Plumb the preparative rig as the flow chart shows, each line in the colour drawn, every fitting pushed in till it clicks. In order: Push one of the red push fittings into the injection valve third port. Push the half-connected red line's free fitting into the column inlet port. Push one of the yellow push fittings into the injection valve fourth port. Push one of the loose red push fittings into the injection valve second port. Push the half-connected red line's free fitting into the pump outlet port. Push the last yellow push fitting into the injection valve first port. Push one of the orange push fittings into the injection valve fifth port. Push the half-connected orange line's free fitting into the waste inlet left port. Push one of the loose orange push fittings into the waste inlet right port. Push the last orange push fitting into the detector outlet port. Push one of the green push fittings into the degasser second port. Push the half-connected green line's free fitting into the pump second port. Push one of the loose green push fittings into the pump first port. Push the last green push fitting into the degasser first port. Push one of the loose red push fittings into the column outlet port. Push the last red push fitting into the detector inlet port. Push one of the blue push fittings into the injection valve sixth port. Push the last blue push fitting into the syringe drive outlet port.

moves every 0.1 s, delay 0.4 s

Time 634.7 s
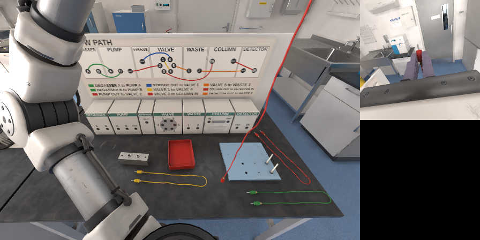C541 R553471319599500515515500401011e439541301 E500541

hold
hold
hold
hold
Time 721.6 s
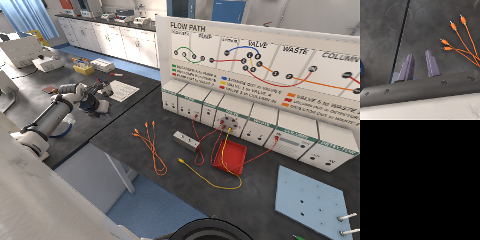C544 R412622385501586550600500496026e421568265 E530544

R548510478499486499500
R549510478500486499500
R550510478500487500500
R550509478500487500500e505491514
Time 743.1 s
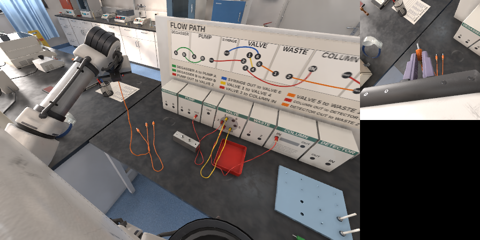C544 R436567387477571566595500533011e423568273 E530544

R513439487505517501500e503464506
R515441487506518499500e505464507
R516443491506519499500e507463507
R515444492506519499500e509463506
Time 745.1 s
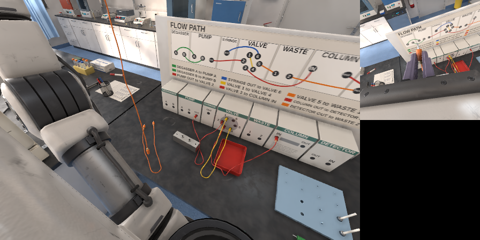C544 R465478366558546567576500435011e450535298 E530544

R552499464503520495500e499516511
R553499464502521495500e508516518
R553499463502521494500e512514522
R553499463501520494500
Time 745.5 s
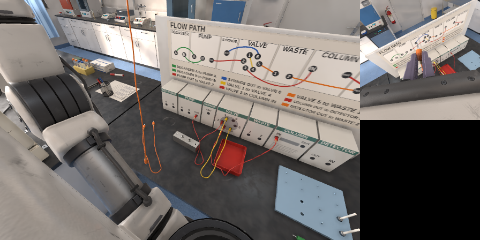C544 R486475352576539552556500417011e447539299 E530544

R553498464501520494500
R554498465501520495500e523511525
R553499465501520494500e524510524
R552499464500519494500
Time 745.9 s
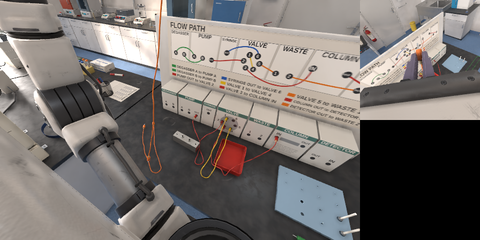C544 R508474337590531530531500405011e452545307 E530544

R551499464500519494500
R551499464500519494500
R551499465499519494500
R551499466499519495500
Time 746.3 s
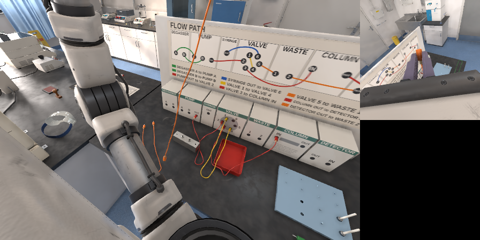C544 R529473323597524504504500400011e462549317 E530544

R551498467498519495500
R551498466498519495500
R550498466498518495500
R550498465498518495500e550506510
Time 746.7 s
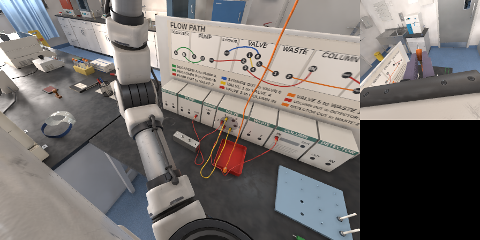C544 R550472308596516478478500402011e478552326 E530544

R547497466497517495500e548504506
R537498473497514496500e540503503
R527499481498510497500e530505502
R520499487499508498500e524502500
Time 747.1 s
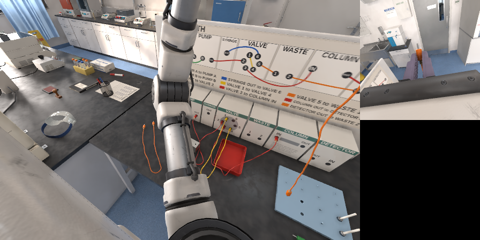C544 R571471294588509453453500412011e498554332 E530544

R517499488499507498500
R511500492
hold
hold
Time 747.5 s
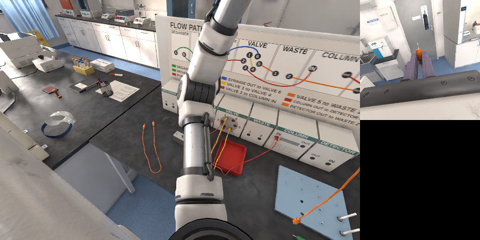C544 R584471285579504439439500421011e512555333 E530544

hold
R506500497499502500500
R513499492499505499500
R517499489499506499500
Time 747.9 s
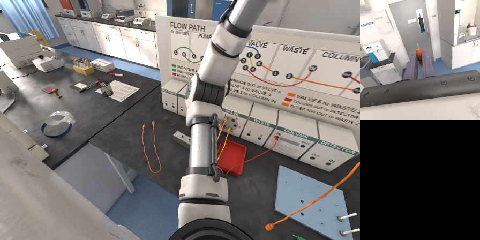C544 R587470283577503437436500423011e516555333 E530544

R516500489499506499500
R509500493
hold
hold
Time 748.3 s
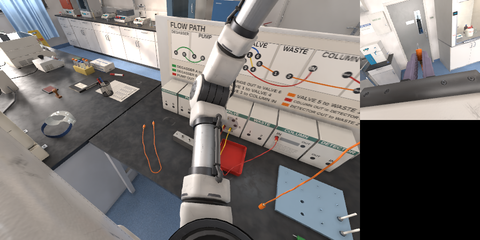C544 R591470281574501432432500426011e521555332 E530544

hold
hold
hold
hold
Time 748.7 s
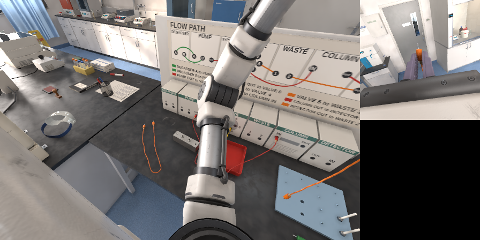C544 R593470279572500430430500428011e524556332 E530544

hold
hold
hold
hold
